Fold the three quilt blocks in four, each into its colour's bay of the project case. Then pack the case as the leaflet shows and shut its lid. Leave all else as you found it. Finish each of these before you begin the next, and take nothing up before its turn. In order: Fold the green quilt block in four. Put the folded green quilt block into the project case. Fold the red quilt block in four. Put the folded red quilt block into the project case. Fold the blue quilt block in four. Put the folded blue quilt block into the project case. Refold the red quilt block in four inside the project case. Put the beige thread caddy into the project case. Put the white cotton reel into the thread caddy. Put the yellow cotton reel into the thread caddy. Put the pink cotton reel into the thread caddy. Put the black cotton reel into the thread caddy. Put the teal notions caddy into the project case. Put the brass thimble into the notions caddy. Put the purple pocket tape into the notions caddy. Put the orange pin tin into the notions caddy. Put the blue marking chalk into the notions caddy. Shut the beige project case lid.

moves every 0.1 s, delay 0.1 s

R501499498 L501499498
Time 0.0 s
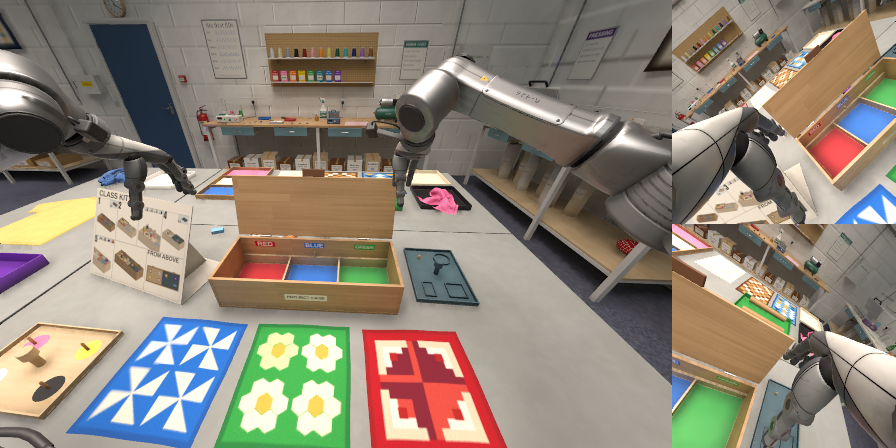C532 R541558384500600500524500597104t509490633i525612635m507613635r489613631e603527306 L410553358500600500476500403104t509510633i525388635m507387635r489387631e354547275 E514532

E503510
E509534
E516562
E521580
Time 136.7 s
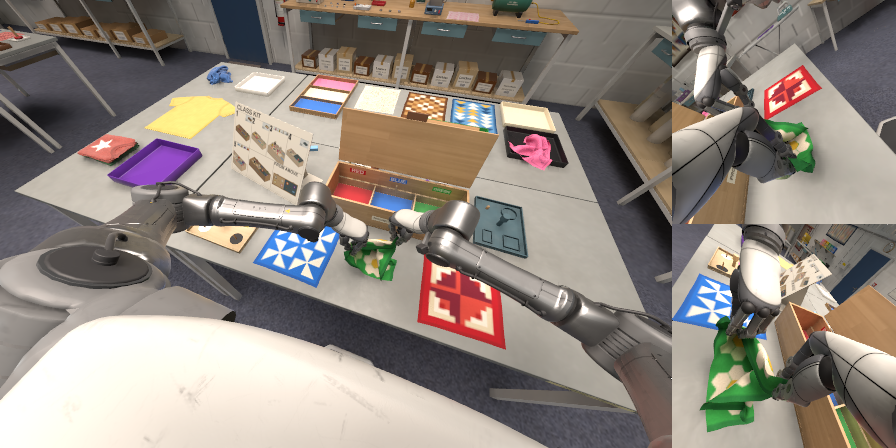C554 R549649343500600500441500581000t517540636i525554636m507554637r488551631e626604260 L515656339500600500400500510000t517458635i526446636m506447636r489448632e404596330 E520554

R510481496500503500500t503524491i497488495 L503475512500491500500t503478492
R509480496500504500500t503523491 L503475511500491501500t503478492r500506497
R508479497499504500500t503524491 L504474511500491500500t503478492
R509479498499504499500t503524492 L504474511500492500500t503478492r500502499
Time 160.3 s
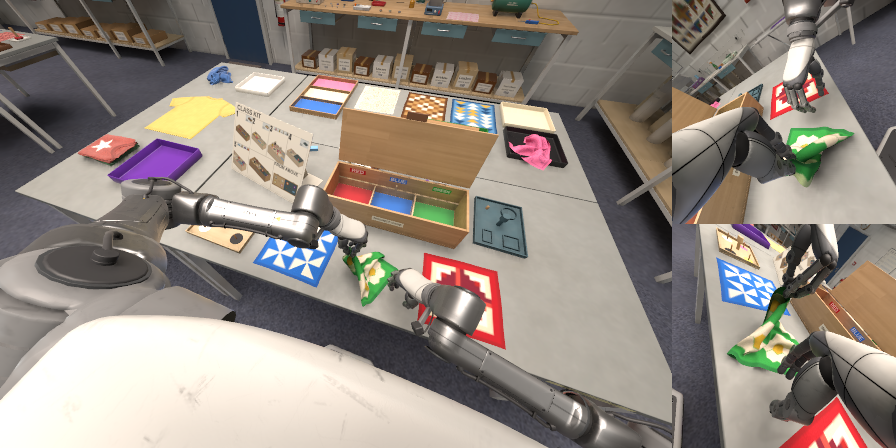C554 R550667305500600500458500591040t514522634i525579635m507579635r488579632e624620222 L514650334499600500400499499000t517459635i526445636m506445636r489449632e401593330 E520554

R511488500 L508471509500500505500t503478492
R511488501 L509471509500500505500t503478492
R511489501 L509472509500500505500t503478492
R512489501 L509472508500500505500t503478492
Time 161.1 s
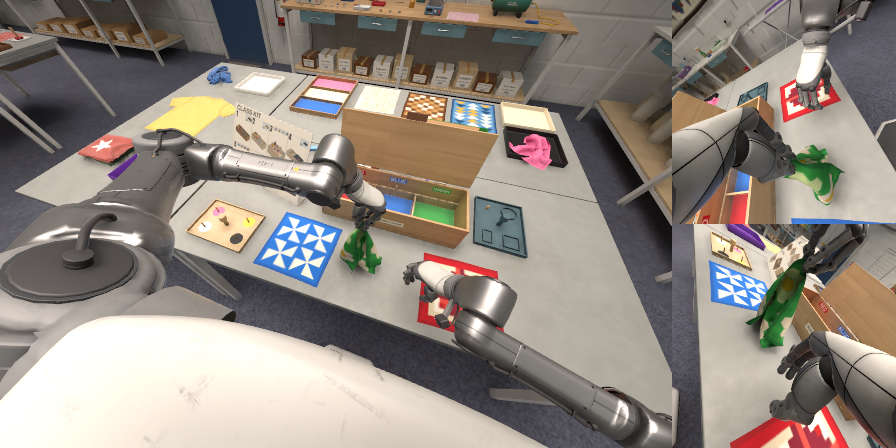C554 R560658307500600500458500591040t514522634i525579635m507579635r488579632e633611222 L520626342485599500401485499000t517458635i526445636m506445636r489449632e414575346 E520554

R517490505 L508470507500500505500t503478492
R518491505e513481503 L508470507500500505500t503478492
R518492506e513480503 L508469506500500505500t503478492
R518493507 L508470505500500505500t503478492
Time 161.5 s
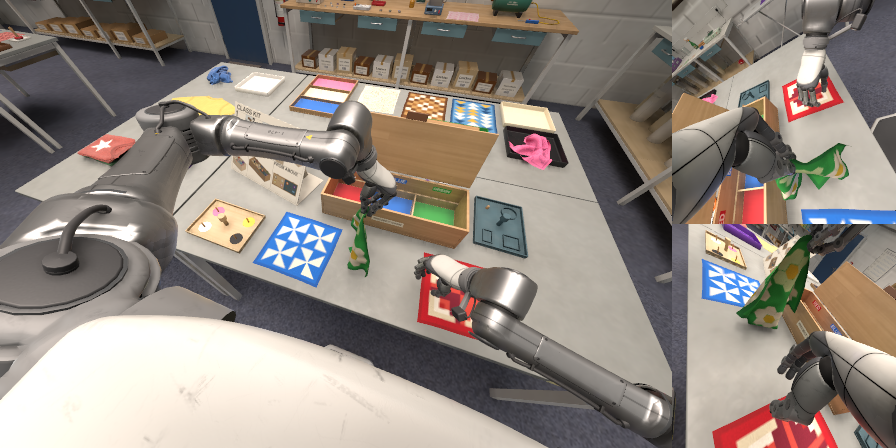C554 R568654310500600500458500591040t514522634i525579635m507579635r488579632e638604222 L524614346477597500403477499000t517458635i526445636m506445636r489449632e422564351 E520554

R519493508 L508470505500500505500t503478492
R521494508 L507470505500500505500t503478492
R521495508 L507469504500500505500t503478492
R520495508 L506471502500500504500t503478492
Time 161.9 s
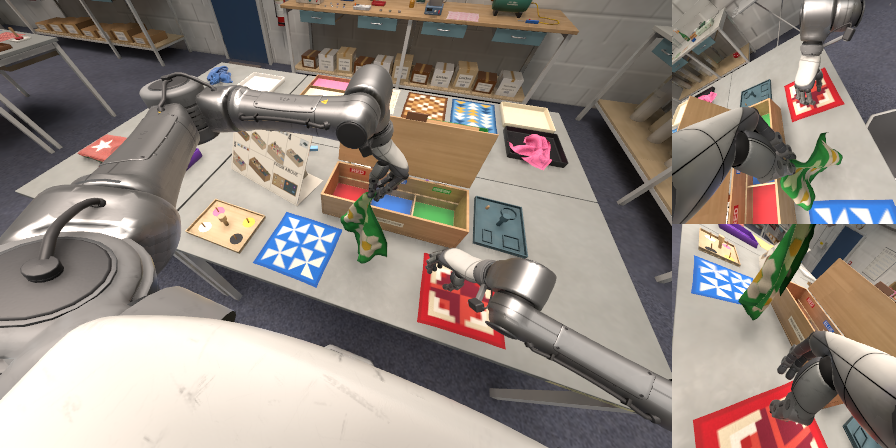C554 R576652313500600500458500591040t514522634i525579635m507579635r488579632e643596222 L527601348470595499405470499000t517458635i526445636m506445636r489449632e429554355 E520554

R516497506 L505477502500500503500t503478492
R510498504 L503485501500500502500t503478492
R504498502 L500493500t503478492
L499497499500500501500t503478492
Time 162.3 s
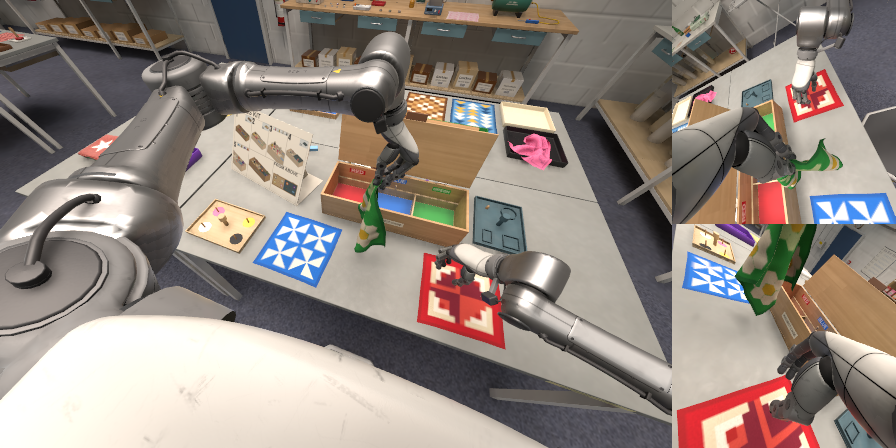C554 R582651316500600500458500591040t514522634i525579635m507579635r488579632e645591222 L529593349466594499406466499000t517458635i526445636m506445636r489449632e434547356 E520554

L498499499t503478492
Lt503478492
Lt503478492
Lt503478492
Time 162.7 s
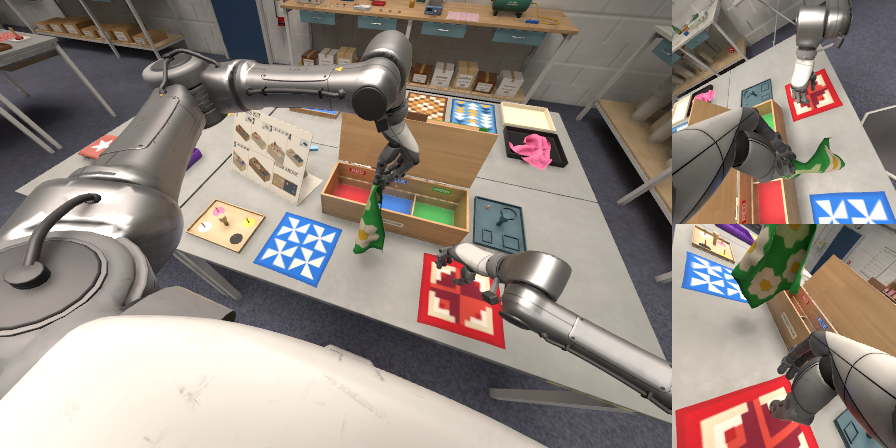C554 R583651316500600500458500591040t514522634i525579635m507579635r488579632e645591222 L529593349465594499406465499000t517458635i526445636m506445636r489449632e435547356 E520554

R498499499 Lt503478492
Lt503478492
Lt503478492
Lt503478492
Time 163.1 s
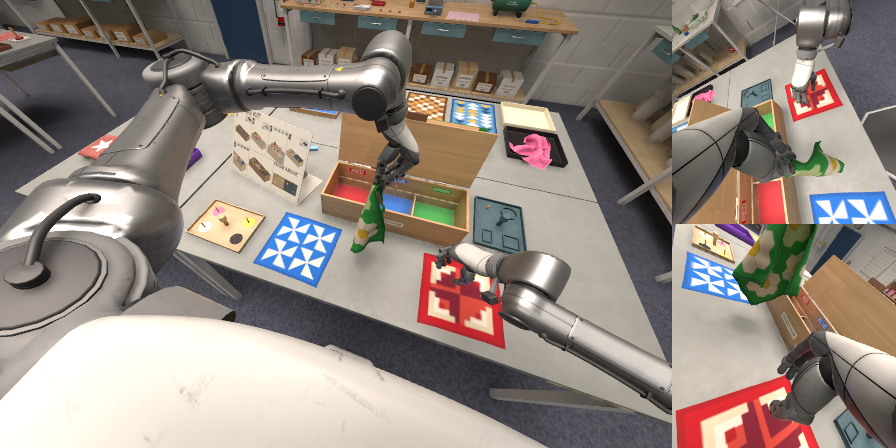C554 R582651316500600500458500591040t514522634i525579635m507579635r488579632e645591222 L529593349465594499406465499000t517458635i526445636m506445636r489449632e435547356 E520554

Lt503478492
Lt503478492
Lt503478492
Lt503478492
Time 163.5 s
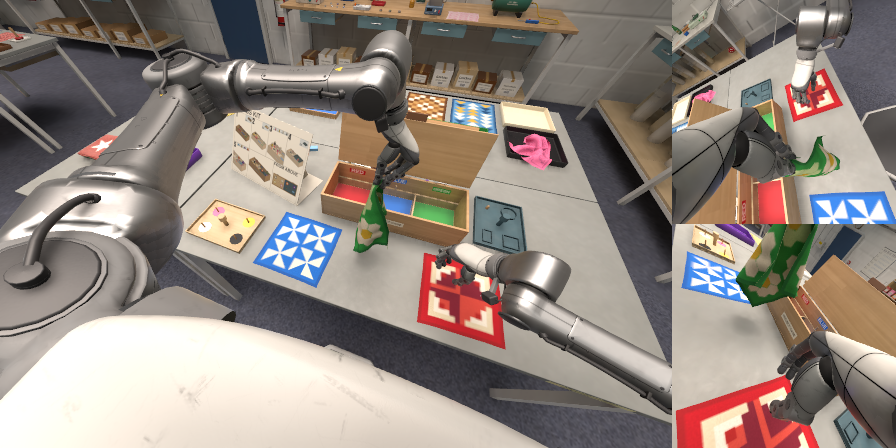C554 R582651316500600500458500591040t514522634i525579635m507579635r488579632e645591222 L529593349465594499406465499000t517458635i526445636m506445636r489449632e435547356 E520554

Lt503478492
Lt503478492
Lt503478492
Lt503478492
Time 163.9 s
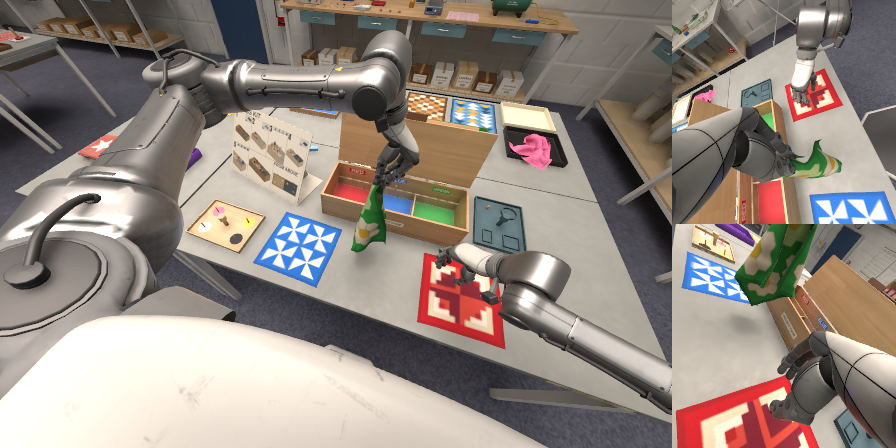C554 R582651316500600500458500591040t514522634i525579635m507579635r488579632e645591222 L529593349465594499406465499000t517458635i526445636m506445636r489449632e435547356 E520554

Lt503478492
Lt503478492
Lt503478492
Lt503478492
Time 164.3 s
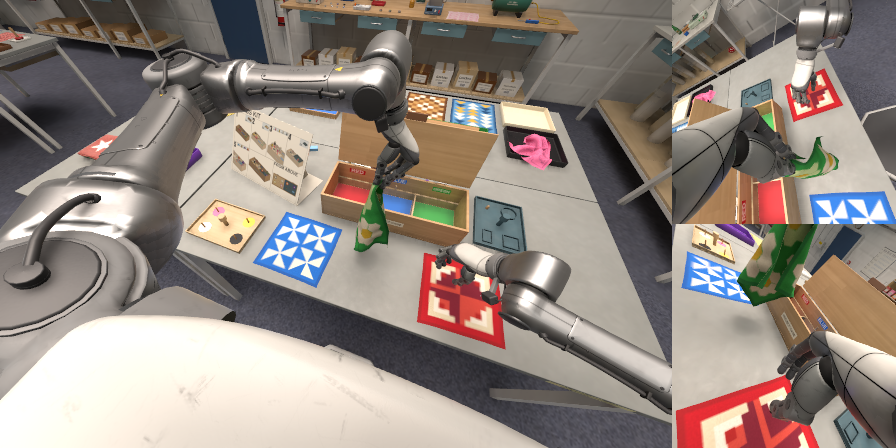C554 R582651316500600500458500591040t514522634i525579635m507579635r488579632e645591222 L529593349465594499406465499000t517458635i526445636m506445636r489449632e435547356 E520554

Lt503478492
Lt503478492
Lt503478492
Lt503478492
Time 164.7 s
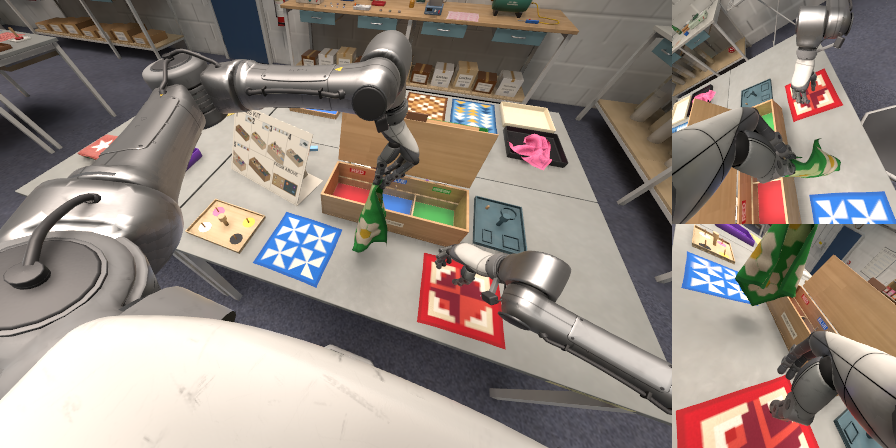C554 R582651316500600500458500591040t514522634i525579635m507579635r488579632e645591222 L529593349465594499406465499000t517458635i526445636m506445636r489449632e435547356 E520554

Lt503478492
Lt503478492
Lt503478492
Lt503478492
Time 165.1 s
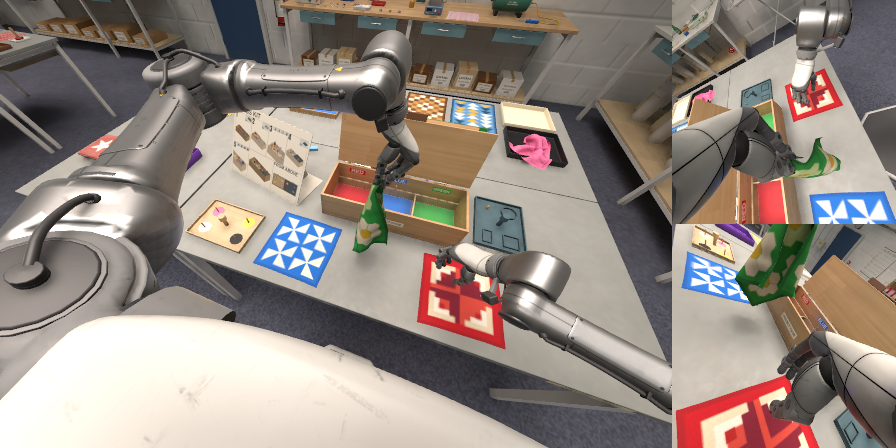C554 R582651316500600500458500591040t514522634i525579635m507579635r488579632e645591222 L529593349465594499406465499000t517458635i526445636m506445636r489449632e435547356 E520554

Lt503478492
Lt503478492
Lt503478492
Lt503478492
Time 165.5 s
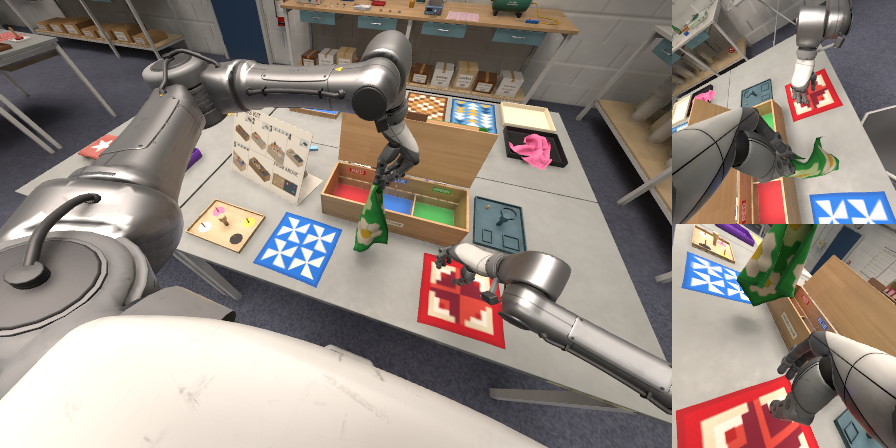C554 R582651316500600500458500591040t514522634i525579635m507579635r488579632e645591222 L529593349465594499406465499000t517458635i526445636m506445636r489449632e435547356 E520554

Lt503478492
Lt503478492
Lt503478492
Lt503478492
Lt503478492
Lt503478492
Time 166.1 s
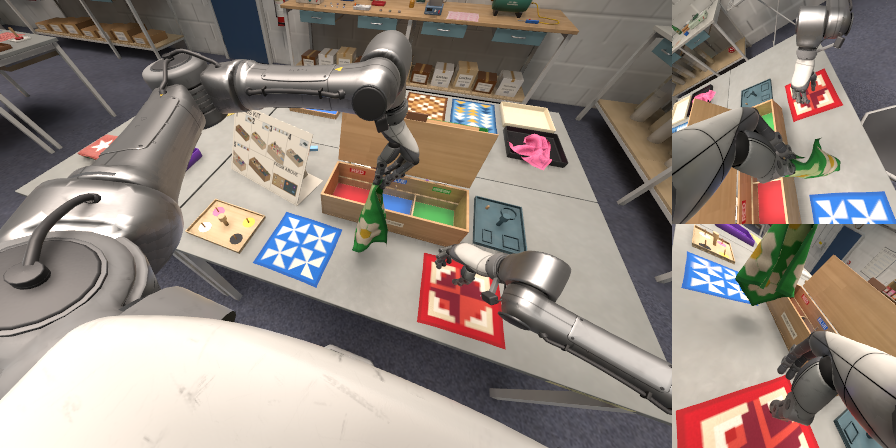C554 R582651316500600500458500591040t514522634i525579635m507579635r488579632e645591222 L529593349465594499406465499000t517458635i526445636m506445636r489449632e435547356 E520554

Lt503478492
Lt503478492
Lt503478492
Lt503478492
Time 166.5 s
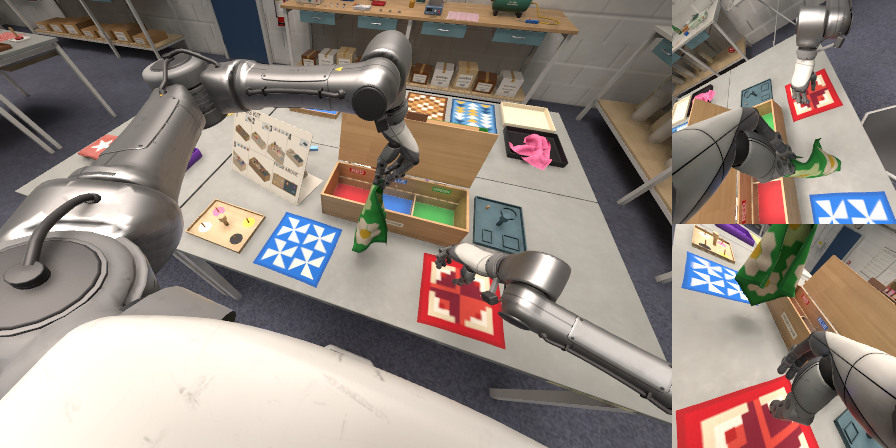C554 R582651316500600500458500591040t514522634i525579635m507579635r488579632e645591222 L529593349465594499406465499000t517458635i526445636m506445636r489449632e435547356 E520554

Lt503478492
Lt503478492
R498499500t500499500i500502500m500502500r500502499 Lt503478492
R495497501500502503500 Lt503478492
R492494503500505506500 Lt503478492
R488492505500508510500t500499500 Lt503478492
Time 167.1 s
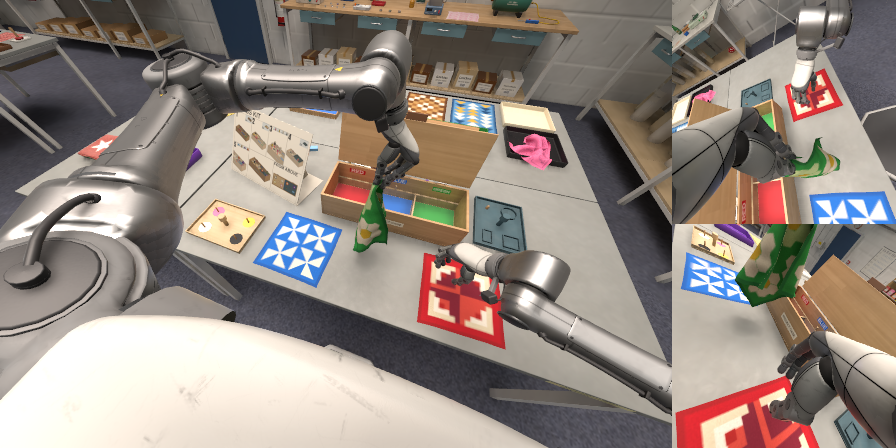C554 R582651317498600500459500591042t514522634i525580635m507580635r488580631e645591223 L529593349465594499406465499000t517458635i526445636m506445636r489449632e435547356 E520554

R486490505499509512500 Lt503478492
R485489505499509513500 Lt503478492
R484489506500509513500 Lt503478492
R484490506500510513500 Lt503478492
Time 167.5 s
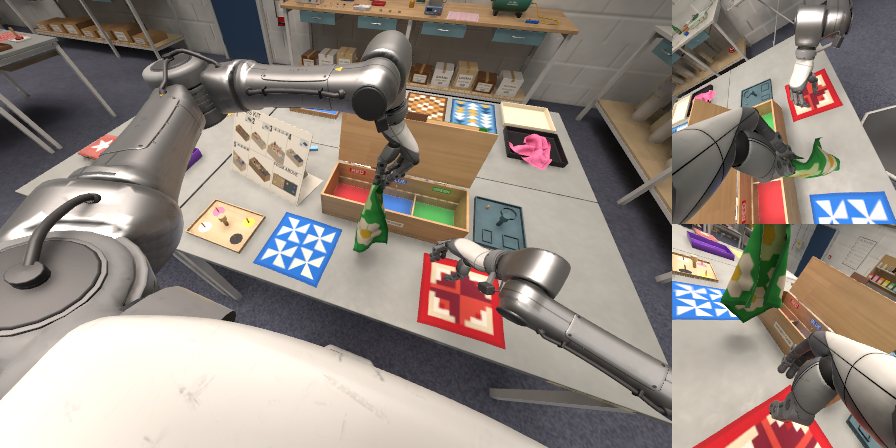C554 R576647319482598500472495596044t514521634i525581635m507581635r488581631e643595222 L529593349465594499406465499000t517458635i526445636m506445636r489449632e435547356 E520554

R485490505500510513500 Lt503478492
R485490505500509512500 Lt503478492
R484490505500509512500 Lt503478492
R484490506500510513500 Lt503478492
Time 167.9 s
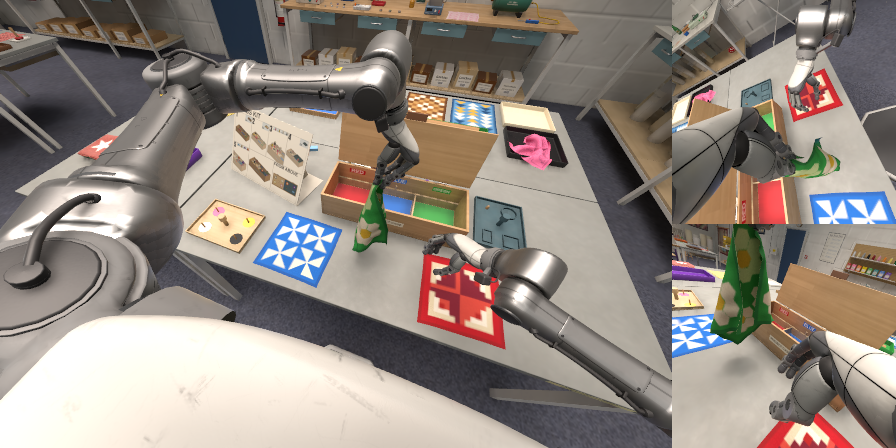C554 R569643322463593503487491599044t514521634i525581635m507581635r488581631e639602220 L529593349465594499406465499000t517458635i526444636m506445636r489449632e435547356 E520554

R484491505500510513500 Lt503478492
R484491505500509513500 Lt503478492
R484491505500509513500 Lt503478492
R484490505499510512500 Lt503478492
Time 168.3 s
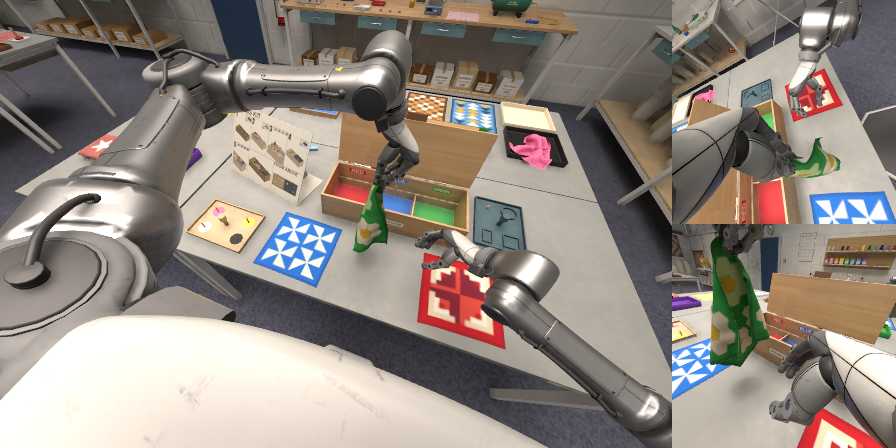C554 R562638325447584509503491600044t514521634i525581635m507581635r488581631e633610218 L529593349465594499406465499000t517458635i526444636m506445636r489449632e435547356 E520554

R484490505499510512500 Lt503478492
R484490505500510513500 Lt503478492
R484490505500509513500 Lt503478492
R483491504500509513500 Lt503478492
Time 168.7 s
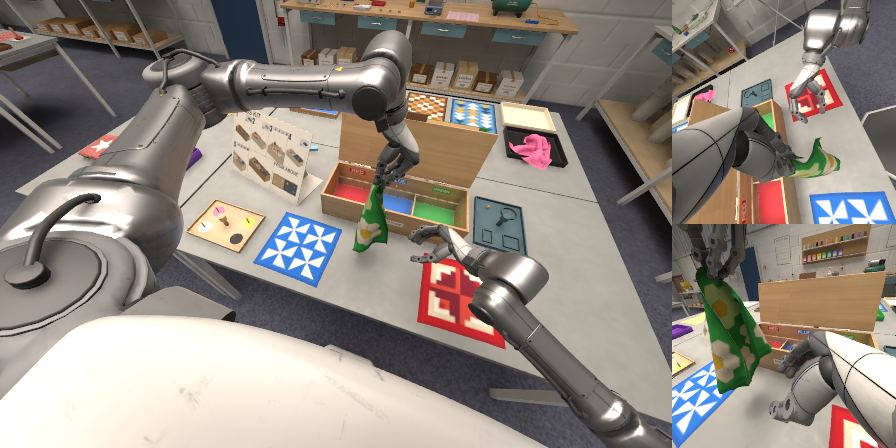C554 R555634328434573517519494598044t514521634i525581635m507581635r488581631e623620217 L529593349465594499406465499000t517458635i526444636m506445636r489449632e435547356 E520554

R484491505500509512500 Lt503478492
R486492504500508510500 Lt503478492
R489494502500506508500 Lt503478492
R494497501 Lt503478492
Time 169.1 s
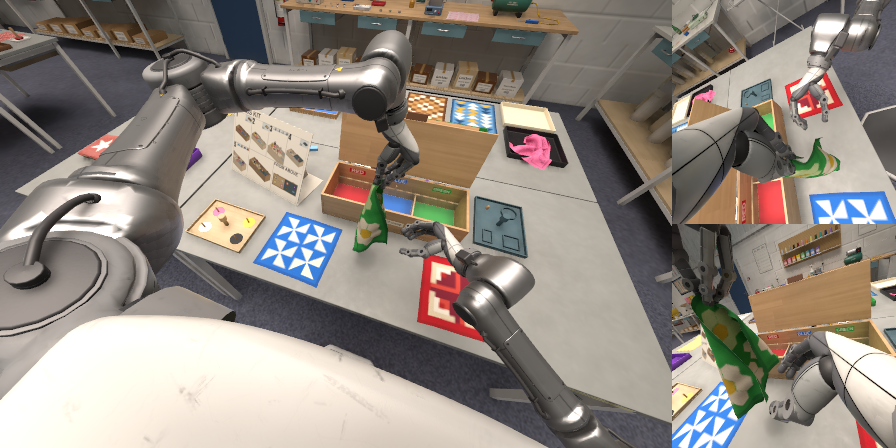C554 R548630330425561526532499595044t514521634i525581635m507581635r488581631e612629216 L529593349465594499406465499000t517458635i526444636m506445636r489449632e435547356 E520554

R498498500500501501500 Lt503478492
R499499499 Lt503478492
Lt503478492
R499500499 Lt503478492
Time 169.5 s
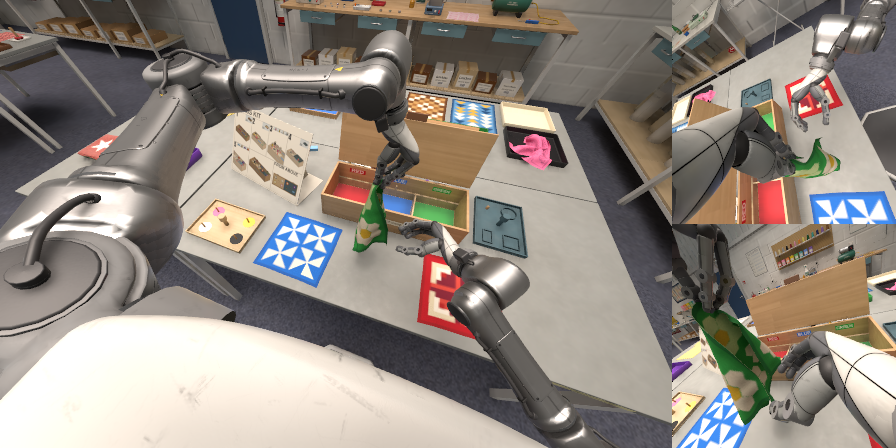C554 R547629331423558528534501594044t514521634i525581635m507581635r488581631e608631215 L529593349465594499406465499000t517458635i526444636m506445636r489449632e435547356 E520554

R496502500 Lt503478492
R493504501 Lt503478492
R490506503 Lt503478492
R488508503 Lt503478492
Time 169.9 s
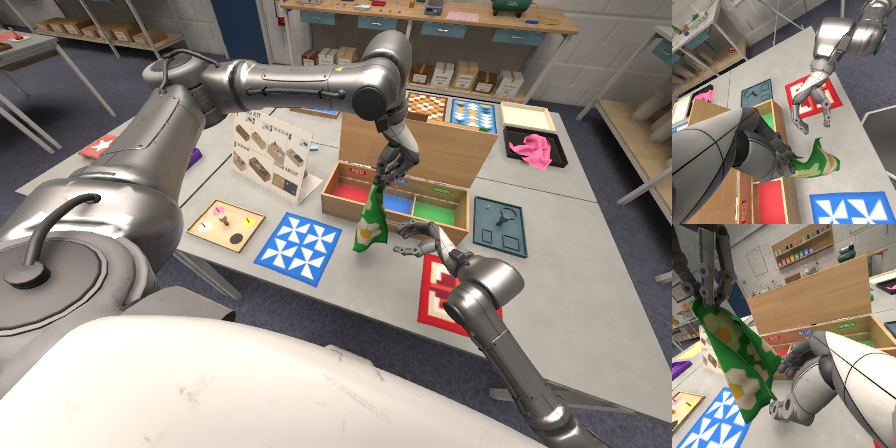C554 R545630332423558528534501594044t514521634i525581635m507581635r488581631e607632216 L529593349465594499406465499000t517458635i526444636m506445636r489449632e435547356 E520554

R487509503 Lt503478492
R487509503 Lt503478492
R487508503 Lt503478492
R488508503 Lt503478492
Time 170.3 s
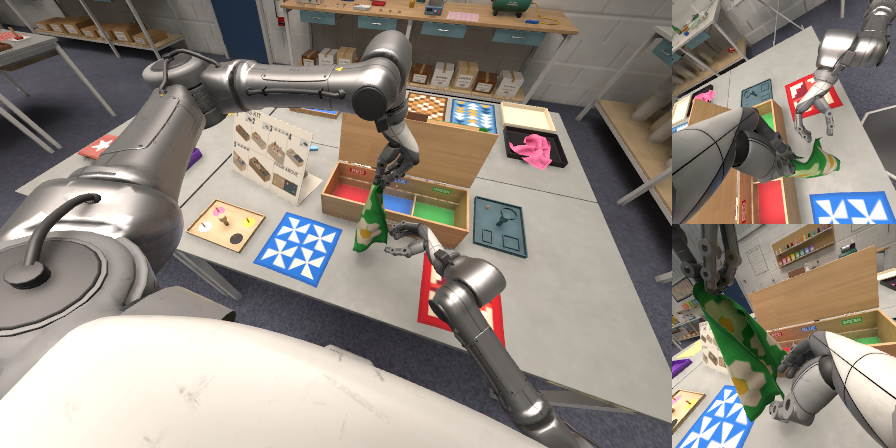C554 R540634333423558528534501594044t514521634i525581635m507581635r488581631e602635217 L529593349465594499406465499000t517458635i526444636m506445636r489449632e435547356 E520554

R489507502 Lt503478492
R492505501 Lt503478492
R495502500 Lt503478492
Lt503478492
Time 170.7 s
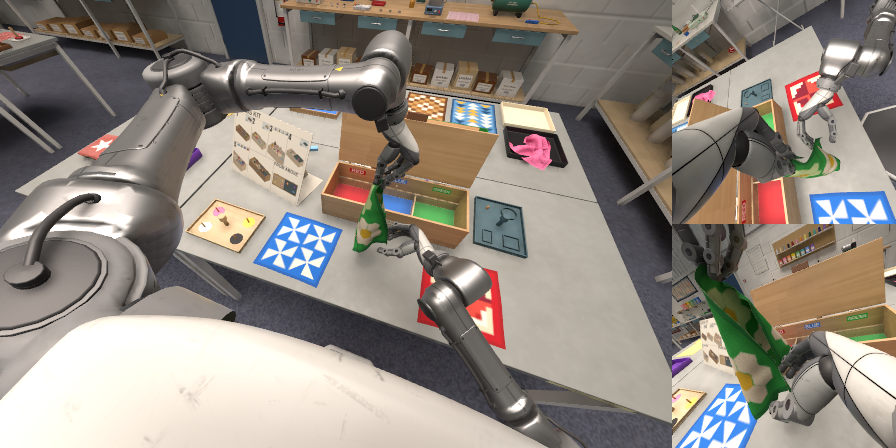C554 R536637335423558528534501594044t514521634i525581635m507581635r488581631e597637218 L529593349465594499406465499000t517458635i526445636m506445636r489449632e436547356 E520554

R500500499 Lt503478492
Lt503478492
Lt503478492
Lt503478492
R500499499 Lt503478492
R501499499 Lt503478492
Lt503478492
Lt503478492
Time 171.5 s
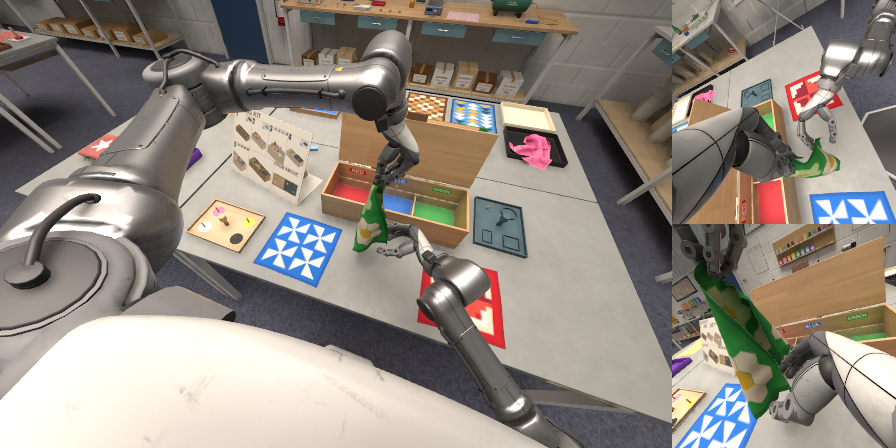C554 R536638335423558528534501594044t514521634i525581635m507581635r488581631e597637218 L529593349465594499406465499000t517458635i526445636m506445636r489449632e435547356 E520554

Lt503478492
Lt503478492
Rt501503500i500497500m500497500r500497500 Lt503478492
Rt501505500i500495500m500495500r500496500 Lt503478492
Ri500495500r500496500 Lt503478492
Rt501504500i500495500m500495500r500496500 Lt503478492
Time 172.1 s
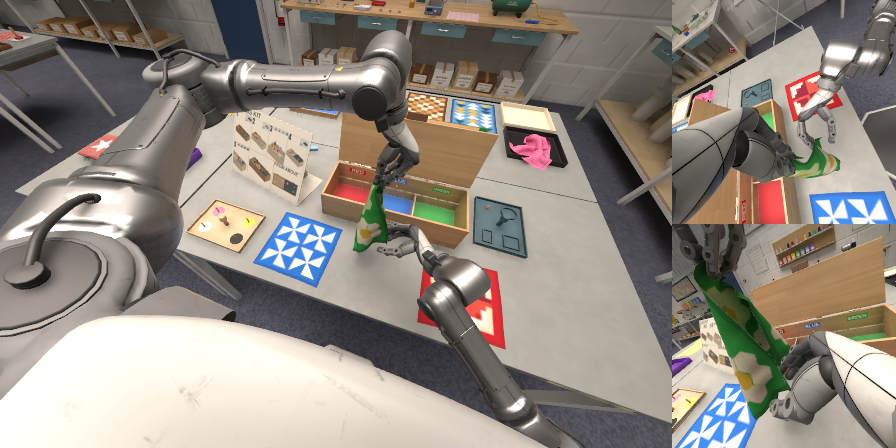C554 R536638335423558528534501594036t514524634i525577635m507577635r488578631e597637218 L529593349465594499406465499000t517458635i526445636m506445636r489449632e435547356 E520554

Rt501503500i500495500m500495500r500496500 Lt503478492
Rt501503500i500495500m500495500r500496500 Lt503478492
Rt501503500i500495500m500495500r500496500 Lt503478492
Rt501504500i500495500m500495500r500496500 Lt503478492
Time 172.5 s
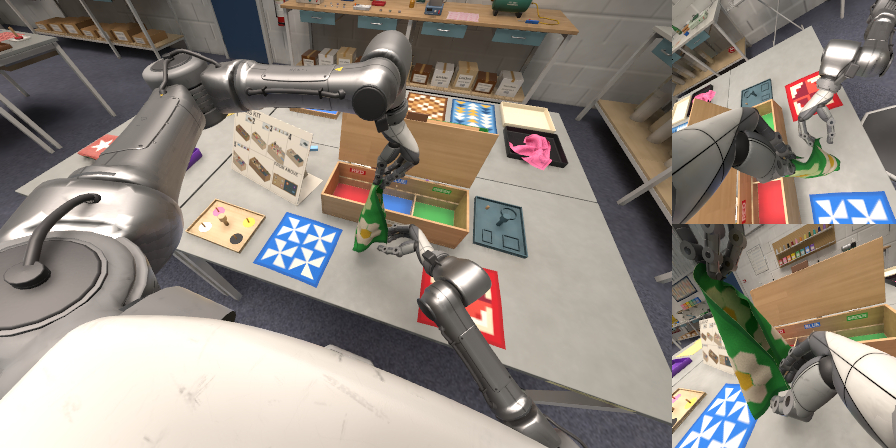C554 R536638335423558528534501594026t515528634i525571635m507571635r488573631e597637218 L529593349465594499406465499000t517458635i526445636m506445636r489449632e435547356 E520554

Ri500495500m500495500r500496500 Lt503478492
Rt501504500i500495500m500495500r500496500 Lt503478492
Rt501504500i500495500m500495500r500496500 Lt503478492
Ri500495500m500495500r500496500 Lt503478492
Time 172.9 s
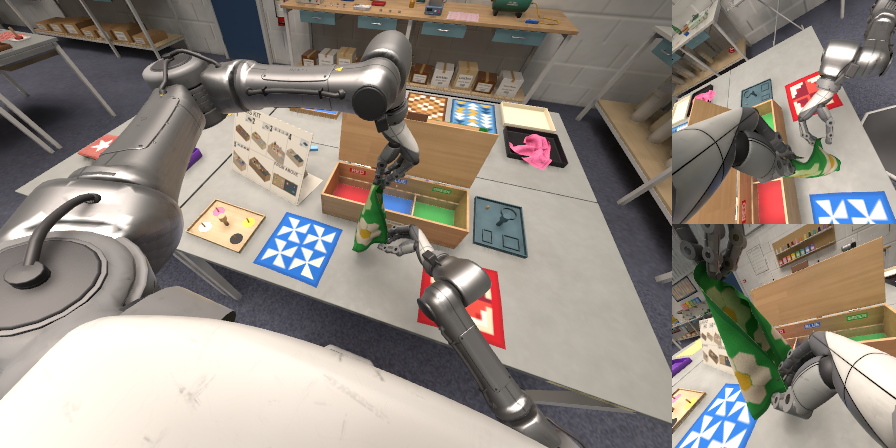C554 R536638335423558528534501594016t516533634i525564636m507565635r488567631e597637218 L529593349465594499406465499000t517458635i526445636m506445636r489449632e435547356 E520554

Rt501504500i500494500m500495500r500496500 Lt503478492
Ri500494500m500495500r500496500 Lt503478492
Rt501504500i500494500m500495500r500496500 Lt503478492
Rt501504500i500494499m500495500r500496500 Lt503478492
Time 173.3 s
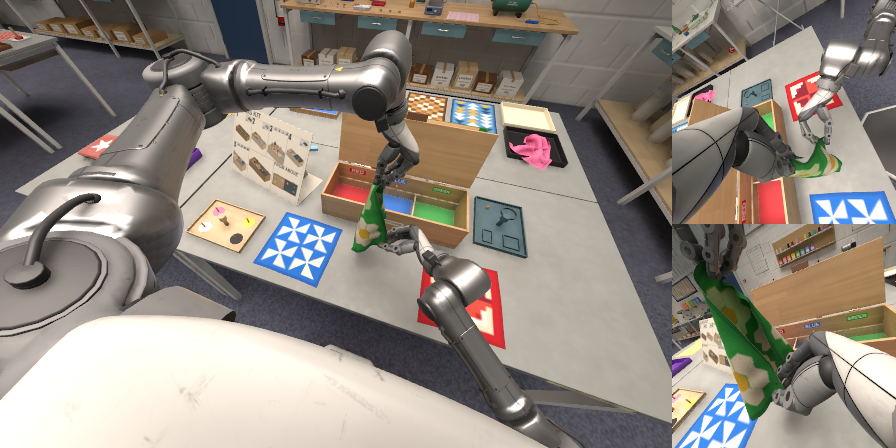C554 R536638335423558528534501594005t516537634i525557636m507558635r488562631e597637218 L529593349465594499406465499000t517458635i526445636m506445636r489449632e435547356 E520554

Ri500494499m500495500r500496500 Lt503478492
Rt501504501m500495500r500496500 Lt503478492
Rt501504500r500496500 Lt503478492
Rt501506500r500496500 Lt503478492
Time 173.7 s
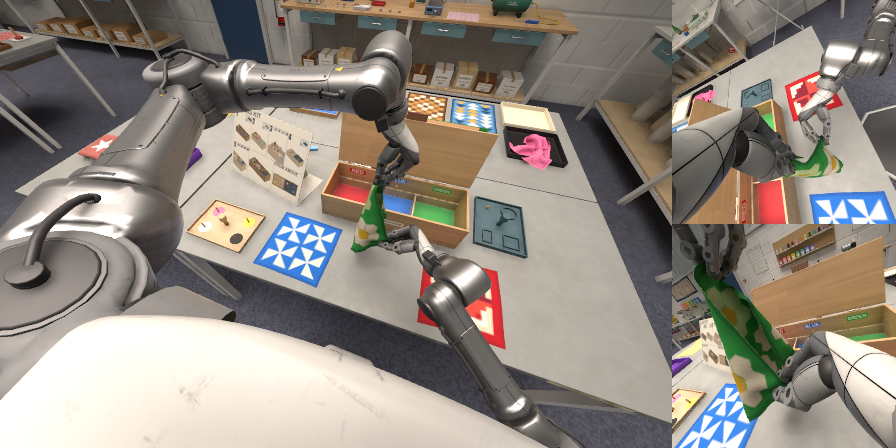C554 R536638335423558528534501594000t517539635i526552635m507552636r488557631e597637218 L529593349465594499406465499000t517458635i526445636m506445636r489449632e435547356 E520554

Rt501508499r500496500 Lt503478492
Rt501507498i499497499m500498499r500496500 Lt503478492
Rt502514496i498494498m500496498 Lt503478492
Rt502520493i497491496m499495497 Lt503478492
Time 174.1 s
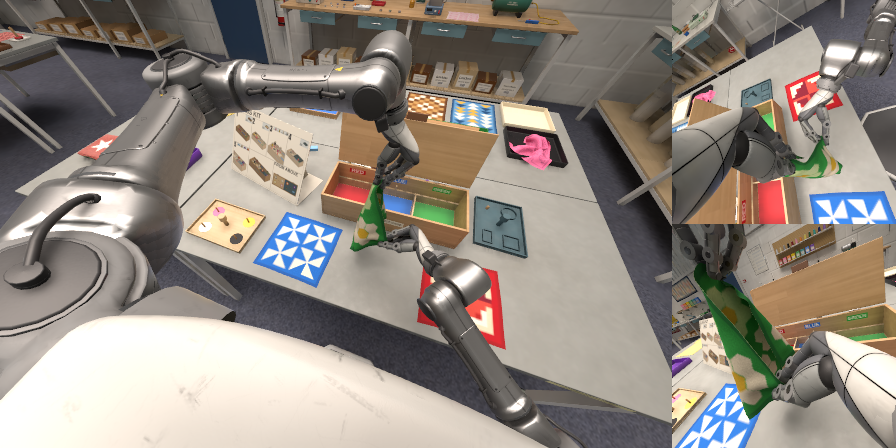C554 R536638335423558528534501594000t517540636i525552635m507551636r488552631e597637218 L529593349465594499406465499000t517458635i526445636m506445636r489449632e435547356 E520554

Rt503522492i497490496m499494497 Lt503478492
Rt502521492 Lt503478492
Rt502521492 Lt503478492
Rt502521492 Lt503478492
Rt502521492 Lt503478492
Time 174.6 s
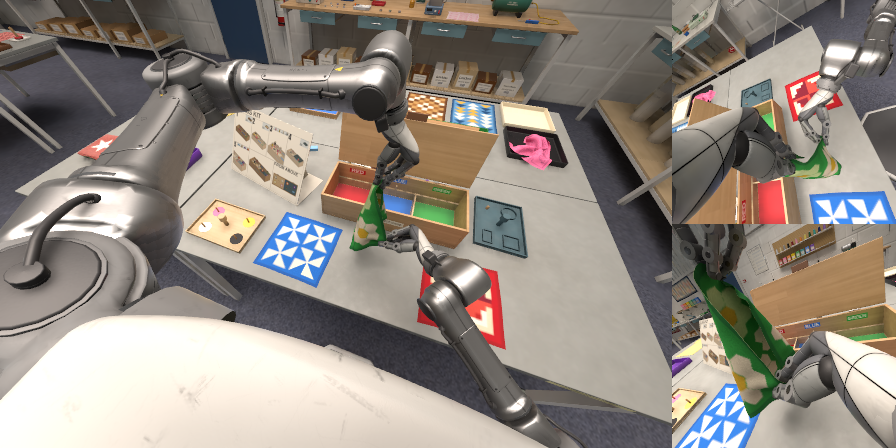C554 R536638335423558528534501594000t517542635i526552635m507551636r488551631e597637218 L529593349465594499406465499000t517458635i526445636m506445636r489449632e435547356 E520554

Rt502521492 Lt503478492
Rt502521492 Lt503478492
Rt502521492 Lt503478492
Rt502521492 Lt503478492
Rt502521492 Lt503478492
Rt502521492 Lt503478492
Rt502521492 Lt503478492
Rt502521492 Lt503478492
Rt502521492 Lt503478492
Rt502521492 Lt503478492
Rt502521492 Lt503478492
R502497498500500499500t502521492e508497504 L499500500500499499500t503478492
R507494497499498496500t502521492e517493507 L497501501500497499500t503478492
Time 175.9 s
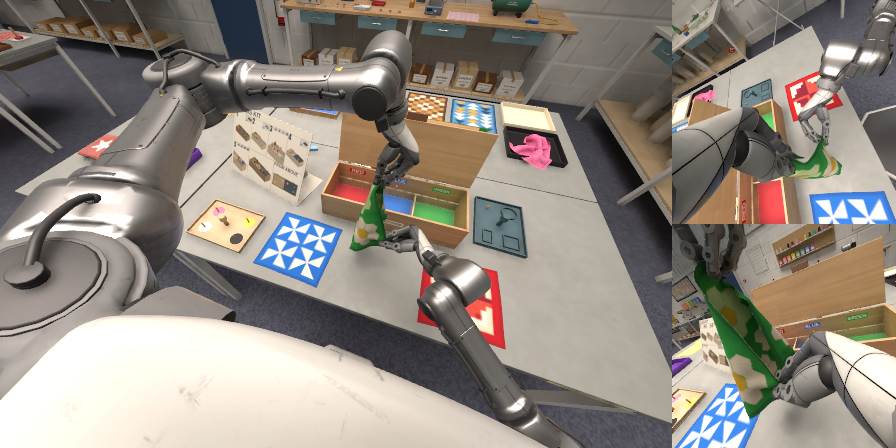C554 R536638335423558528534501594000t517542635i526552635m507551636r488551631e597637218 L529593349465594499406465499000t517458635i526445636m506445636r489449632e435547356 E520554

R512491497499497493500t502521492e524488511 L496502501500495498500t503478492
R516488497498495491500t502521492e530483515 L495503502501494498500t503478492
R517487497497495490500t502521492e533480517 L493505503501493498500t503478492
R517486497497495490500t502521492e533478519 L493506503500492497500t503478492
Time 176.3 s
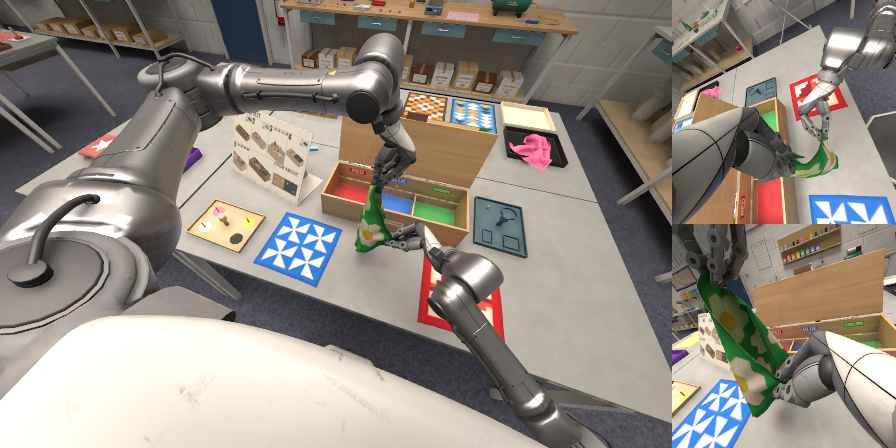C554 R541635334428565524531499595000t517542635i526552635m507551636r488551631e606633221 L528594350468595497406468492000t517458635i526444636m506445636r489449632e432548356 E520554

R516487498497494490500t502521492e531478520 L493506503500493497500t503478492
R515486499497494490500t502520492 L493507502501493497500t503478492
R515485500497494489500t502520492 L493507502501492497500t503478492
R513485501496495489500t502520492 L493507503501492498500t503478492
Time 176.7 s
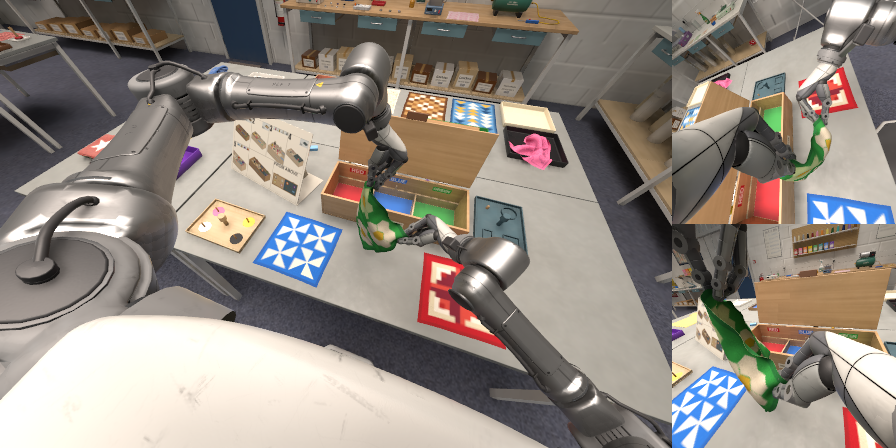C554 R549630333437576515523500597000t517542635i526552635m507551636r488551631e619623229 L525597352472596495406472482000t517458635i526444636m506445636r489449632e427550354 E520554

R511486503495495488500t502520493 L493508503501492498500t503478492
R510486504494495487500t502520493 L493509503501491498500t503478492
R510485505494496487500t502520493 L492510503501490498500t503478492
R509484505494496486500t502520493 L492511502501491497500t503478492
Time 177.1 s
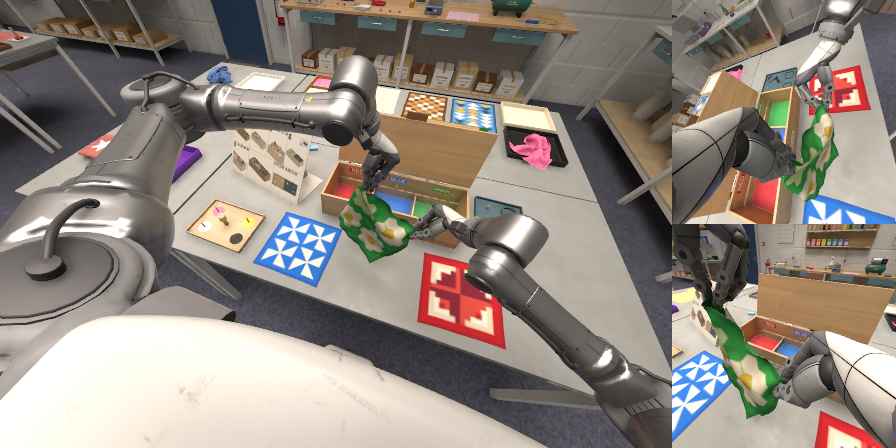C554 R554624334451587505516503599000t517542635i526552635m507551636r488551631e627613240 L522601354476597492408475469000t517458635i526445636m506445636r489449632e422554353 E520554

R509484505493496486500t502520493 L492512502501491497500t503478492
R509485506493496486500t502520493 L492512503501490498500t503478492
R508485508493496486500t502520493 L493514503501490498500t502478492
R508484509493497486500t502520493 L493515502502491498500t502479492
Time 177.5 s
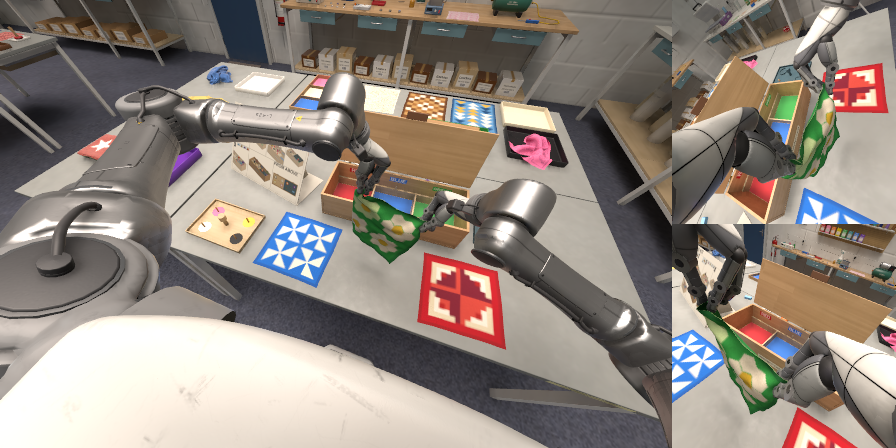C554 R559619336469595494512510599000t517543635i527552635m507551636r488551631e632601254 L519606355481598490413479456000t517458635i526445636m506445636r489449632e418558351 E520554

R506486508494497487500t502520493 L493513502502492498500t502479492
R504488506495497490500t502519492 L494510501501493498500t502479492
R503492504497498493500t502519492 L496506500500495499500t503478492
Rt502519492 L498503499t503478492
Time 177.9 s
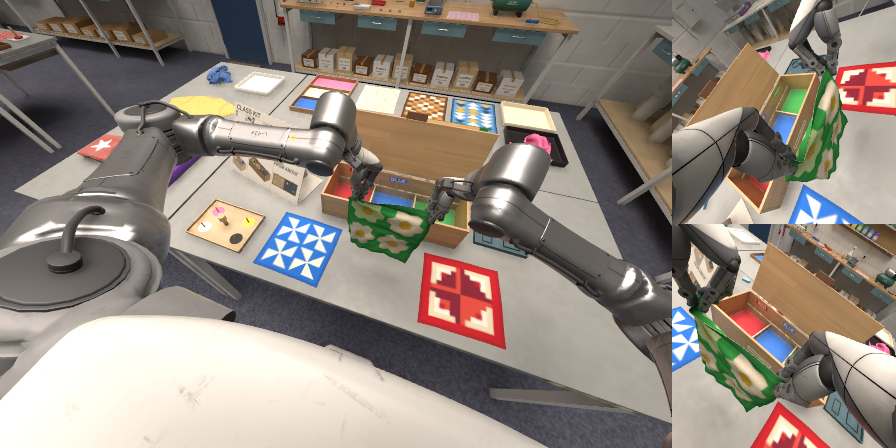C554 R563613339487598485510517598000t517543635i527553635m507551636r488551631e631591267 L517612356486598490418482445000t517458635i525445636m506445636r489449632e414564348 E520554

Rt502519493 Lt503478492
R501499498t502519493 Lt503478492
Rt502519493 Lt503478492
Rt502519493 Lt503478492
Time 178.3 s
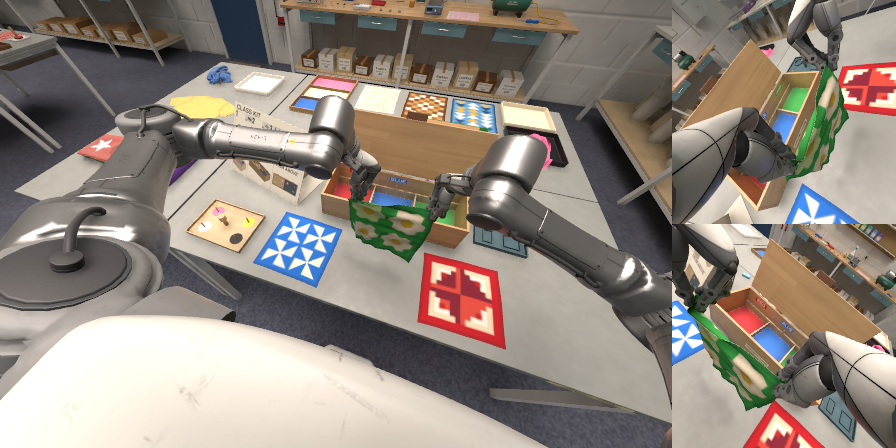C554 R563612340490598484509517598000t517543635i527553635m507551636r488551631e631589269 L517613356486598489419482444000t517458635i525445636m506445636r489449632e414564348 E520554

Rt502519493 Lt503478492
Rt502519493 Lt503478492
Rt502519493 Lt503478492
Rt502519493 Lt503478492
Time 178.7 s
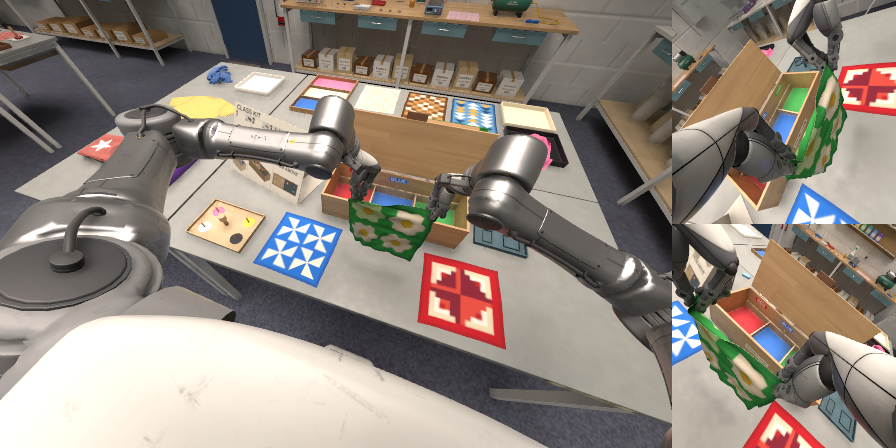C554 R563612340490598484509517598000t517543635i527553635m507551636r488551631e631589269 L517613356486598489419482444000t517458635i525445636m506445636r489449632e414564348 E520554

Rt502519493 Lt503478492
Rt502519493 Lt503478492
Rt502519493 Lt503478492
Rt502519493 Lt503478492
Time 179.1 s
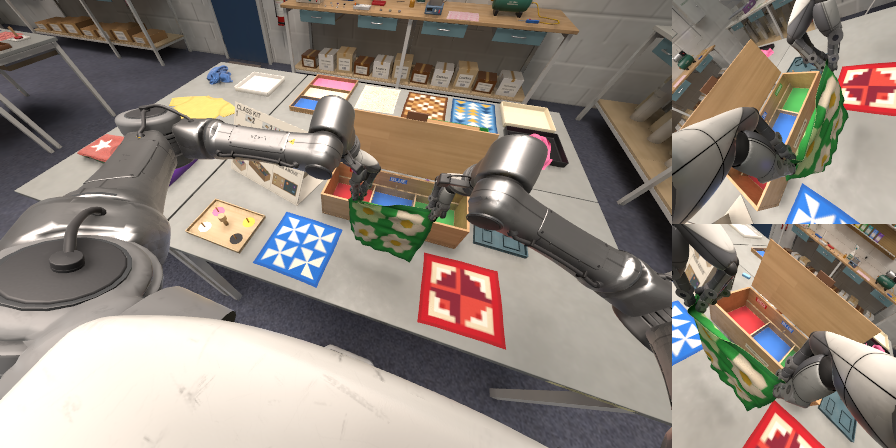C554 R563612340490598484509517598000t517543635i527553635m507551636r488551631e631589269 L517613356486598489419482444000t517458635i525445636m506445636r489449632e414564348 E520554

Rt502519493 Lt503478492
Rt502519493 Lt503478492
Rt502519493 Lt503478492
Rt502519493 Lt503478492
